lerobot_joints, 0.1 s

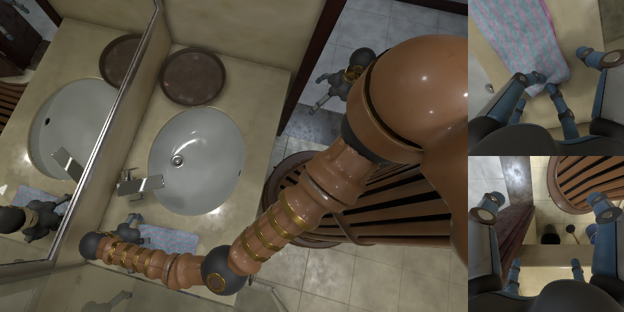R joints -35 -22 4 127 2 -104 -59, 324 -105 875, 0 0 -100, 0 100 0, 195, tips 0 -110 179, 109 0 179, 0 109 179, -109 0 179. L joints -70 -55 89 57 62 -79 -73, 210 870 829, -6 -13 -99, -91 41 0, 155, tips 0 87 179, 12 -1 178, 0 -87 179, -10 0 178. Torso joints 547. Camera 50 549 1955, 24 -14 -96, -49 -87 1
{"right_j1.pos": -35.1, "right_j2.pos": -22.5, "right_j3.pos": 4.4, "right_j4.pos": 126.8, "right_j5.pos": 1.8, "right_j6.pos": -104.4, "right_j7.pos": -58.6, "right_grip.pos": 100, "right_thumb_x.pos": 0.0, "right_thumb_y.pos": -109.6, "right_thumb_z.pos": 178.9, "right_index_x.pos": 109.4, "right_index_y.pos": 0.0, "right_index_z.pos": 179.0, "right_middle_x.pos": 0.0, "right_middle_y.pos": 109.4, "right_middle_z.pos": 179.0, "right_ring_x.pos": -109.4, "right_ring_y.pos": 0.0, "right_ring_z.pos": 179.0, "left_j1.pos": -69.7, "left_j2.pos": -54.5, "left_j3.pos": 89.3, "left_j4.pos": 57.2, "left_j5.pos": 62.0, "left_j6.pos": -78.9, "left_j7.pos": -72.7, "left_grip.pos": 79, "left_thumb_x.pos": 0.0, "left_thumb_y.pos": 87.3, "left_thumb_z.pos": 178.6, "left_index_x.pos": 12.2, "left_index_y.pos": -0.5, "left_index_z.pos": 178.5, "left_middle_x.pos": -0.2, "left_middle_y.pos": -87.0, "left_middle_z.pos": 178.7, "left_ring_x.pos": -10.1, "left_ring_y.pos": 0.4, "left_ring_z.pos": 177.5, "t1.pos": 546.9}

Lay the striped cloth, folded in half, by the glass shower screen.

{"right_j1.pos": -35.1, "right_j2.pos": -22.5, "right_j3.pos": 4.4, "right_j4.pos": 126.8, "right_j5.pos": 1.8, "right_j6.pos": -104.4, "right_j7.pos": -58.6, "right_grip.pos": 100, "right_thumb_x.pos": 0.0, "right_thumb_y.pos": -109.6, "right_thumb_z.pos": 178.9, "right_index_x.pos": 109.4, "right_index_y.pos": 0.0, "right_index_z.pos": 179.0, "right_middle_x.pos": 0.0, "right_middle_y.pos": 109.4, "right_middle_z.pos": 179.0, "right_ring_x.pos": -109.4, "right_ring_y.pos": 0.0, "right_ring_z.pos": 179.0, "left_j1.pos": -71.7, "left_j2.pos": -54.6, "left_j3.pos": 90.0, "left_j4.pos": 54.2, "left_j5.pos": 62.6, "left_j6.pos": -77.6, "left_j7.pos": -74.5, "left_grip.pos": 79, "left_thumb_x.pos": 0.0, "left_thumb_y.pos": 87.7, "left_thumb_z.pos": 178.5, "left_index_x.pos": 3.7, "left_index_y.pos": 0.1, "left_index_z.pos": 173.7, "left_middle_x.pos": -0.2, "left_middle_y.pos": -86.6, "left_middle_z.pos": 178.7, "left_ring_x.pos": -3.6, "left_ring_y.pos": 0.1, "left_ring_z.pos": 174.1, "t1.pos": 546.9}
